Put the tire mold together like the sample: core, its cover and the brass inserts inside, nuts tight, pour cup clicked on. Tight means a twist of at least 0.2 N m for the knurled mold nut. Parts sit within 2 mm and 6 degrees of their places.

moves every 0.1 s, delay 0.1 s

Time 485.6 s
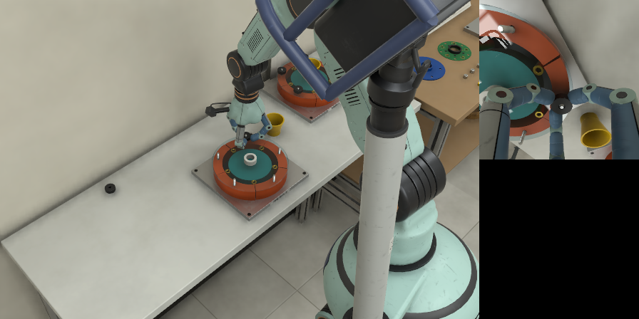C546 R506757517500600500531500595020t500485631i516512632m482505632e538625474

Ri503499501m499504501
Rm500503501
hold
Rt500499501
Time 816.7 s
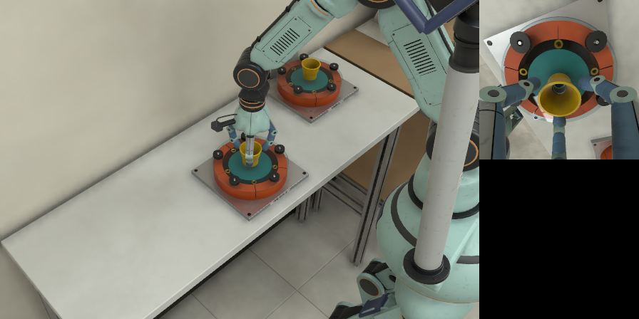C546 R510747498500600500509500600053t500466647i530518647m470517647e564619481

Rt500505499i494496498m506496498
Rt500508497i490494496m510494496
Rt500509497i489493496m511494496
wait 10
R499498500
hold
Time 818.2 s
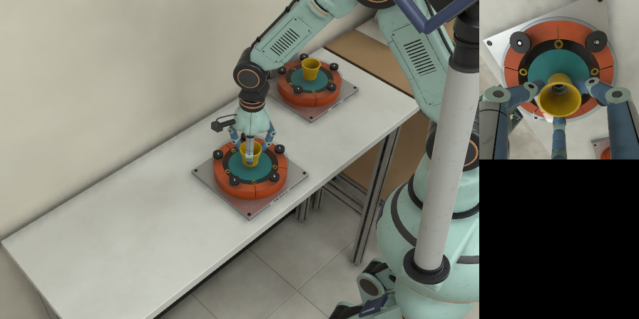C546 R509747498500600500509500600044t500470646i527515646m474515646e564619481

R500498501
hold
R500499500
R500498500
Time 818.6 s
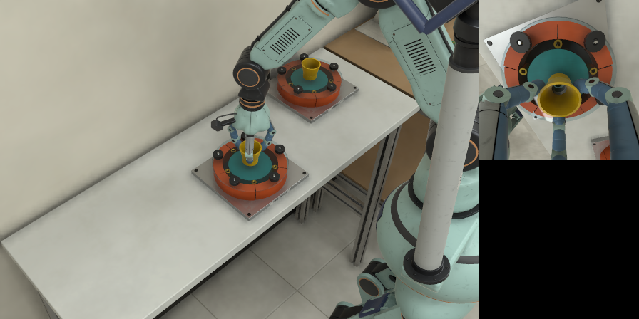C546 R509746498500600500509500600044t500470646i527515646m474515646e564619481

R501498500
hold
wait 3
R500499500
R499497500
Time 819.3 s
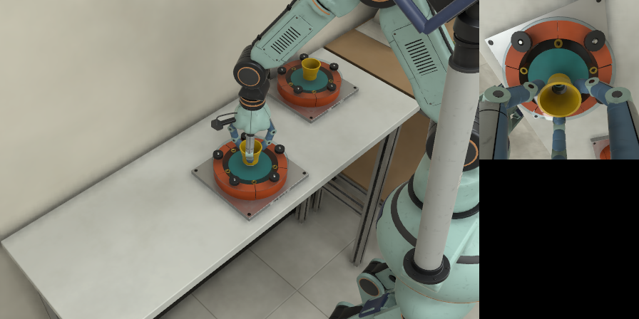C546 R510746498500600500509500600044t500470646i527515646m474515646e565618481

R499496499
R500496499
R500495499
R500495499t500507498i491496497m508495497
